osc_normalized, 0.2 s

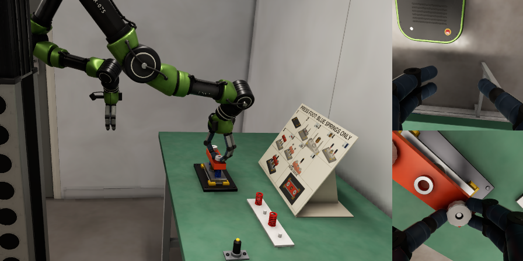R 573 -70 908, 4 -5 -100, 75 -66 6, 20, tips 0 -19 144, 12 18 146, -12 18 146. L 183 241 922, 0 -5 -100, 1 100 -5, 50, tips 0 34 145, 12 -33 147, -12 -33 147. Base. Camera 295 -1201 1366, 16 94 -30, 99 -14 7

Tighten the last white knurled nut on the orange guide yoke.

[0.000, 0.000, 0.000, 0.002, 0.001, -0.706, 0.91, 0.000, 0.000, 0.000, 0.000, 0.000, 0.000, 0.000, 0.000, 0.000, 0.000, 0.000, 0.000, 0.000, 0.000, 0.000, 0.21, 0.000, 0.000, 0.000, 0.000, 0.000, 0.000, 0.000, 0.000, 0.000, 0.000, 0.000, 0.000]
